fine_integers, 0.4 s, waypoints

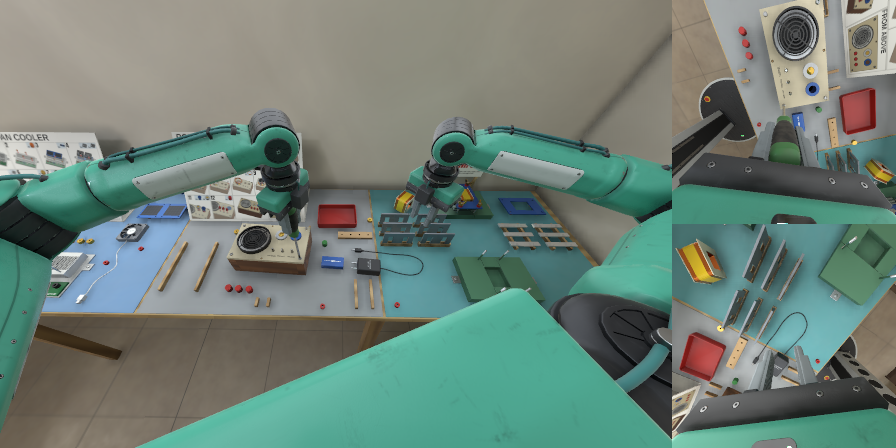R 425 -373 187, -1 0 -100, -94 -34 0, 30. L 483 -50 227, 2 1 -100, 70 -72 0, 29. Base. Head -20 49. Camera 129 -29 614, 62 -23 -75, -34 -94 0
42476,-37342,18744,25703,-18052,-104,2996,48332,-4984,22676,-29039,-11806,-317,2875,0,0,0,-3506,8493

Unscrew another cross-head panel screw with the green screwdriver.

42415,-37335,18799,25707,-18056,-93,2996,48323,-5102,23391,-31326,-697,-397,0,-2,-24,-1,-3522,8493
